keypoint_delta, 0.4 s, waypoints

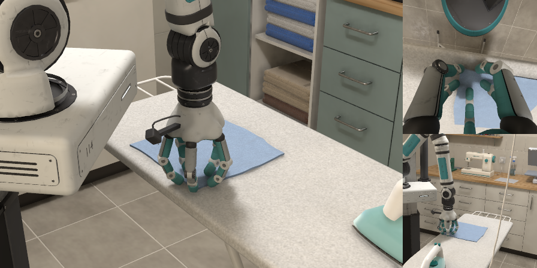R -16 604 1019, 0 100 1, 15 -1 99, 45, tips 0 -31 146, 29 -10 146, 18 24 146, -18 24 146, -29 -10 146. Camera 1498, 0 45 89, 100 1 0

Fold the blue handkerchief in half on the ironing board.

R499503500502499511498500488t500508500i493502500m496496501r504496501l506502500
